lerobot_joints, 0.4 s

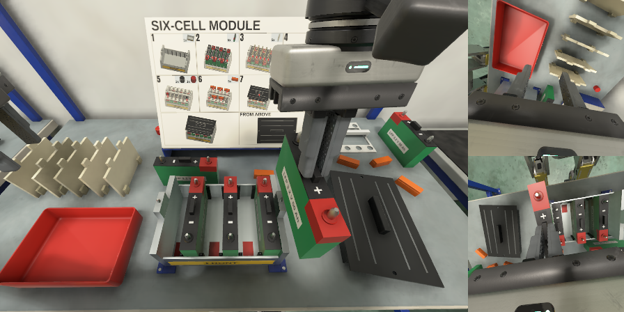R joints 122 35 -93 120 -44 93 81, 254 -94 262, -28 -2 -96, -7 100 0, 8. L joints 136 81 -116 123 -74 103 -40, 320 342 217, 0 1 -100, 99 15 0, 50. Torso joints 411. Base. Head 0 49. Camera 118 0 432, 66 0 -75, 0 -100 0
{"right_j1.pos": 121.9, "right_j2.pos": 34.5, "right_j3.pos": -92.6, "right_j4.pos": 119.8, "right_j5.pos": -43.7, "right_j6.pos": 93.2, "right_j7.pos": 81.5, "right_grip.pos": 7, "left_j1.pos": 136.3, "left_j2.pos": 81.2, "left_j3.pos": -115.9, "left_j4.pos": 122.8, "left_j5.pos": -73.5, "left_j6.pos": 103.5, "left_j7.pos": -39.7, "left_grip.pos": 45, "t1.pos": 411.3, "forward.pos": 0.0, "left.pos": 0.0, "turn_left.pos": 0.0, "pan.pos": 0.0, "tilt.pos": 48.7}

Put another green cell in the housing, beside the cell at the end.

{"right_j1.pos": 116.8, "right_j2.pos": 22.8, "right_j3.pos": -97.0, "right_j4.pos": 112.5, "right_j5.pos": -49.6, "right_j6.pos": 85.5, "right_j7.pos": 84.5, "right_grip.pos": 0, "left_j1.pos": 136.3, "left_j2.pos": 81.3, "left_j3.pos": -115.9, "left_j4.pos": 122.9, "left_j5.pos": -73.5, "left_j6.pos": 103.4, "left_j7.pos": -39.6, "left_grip.pos": 45, "t1.pos": 411.8, "forward.pos": 0.0, "left.pos": 0.0, "turn_left.pos": 0.0, "pan.pos": 0.0, "tilt.pos": 48.7}
